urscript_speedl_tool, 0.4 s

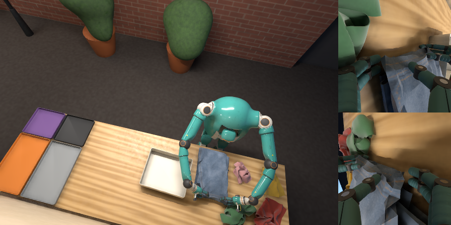R 373 1636 135, 66 69 -30, -72 69 2, 52, tips 0 -35 146, 12 34 147, -12 34 147. L 528 1634 96, -72 69 2, -65 -69 30, 51, tips 0 35 146, 12 -34 147, -12 -34 147. Base. Camera 2483, 5 87 48, 100 -5 0

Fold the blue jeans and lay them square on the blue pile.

speedl(in_tool([0.000, 0.000, 0.000, 0.00, 0.00, 0.00]), a=5) # right
rq_move(180) # right
set_thumb([0.000, 0.016, 0.000]) # right
set_index([0.000, -0.015, 0.000]) # right
set_middle([0.000, -0.019, 0.000]) # right
speedl(in_tool([0.000, 0.000, 0.000, 0.00, 0.00, 0.00]), a=5) # left
rq_move(179) # left
set_thumb([0.000, -0.016, 0.000]) # left
set_index([0.000, 0.015, 0.000]) # left
set_middle([0.000, 0.015, 0.000]) # left
set_base([0.000, 0.000, 0.000])
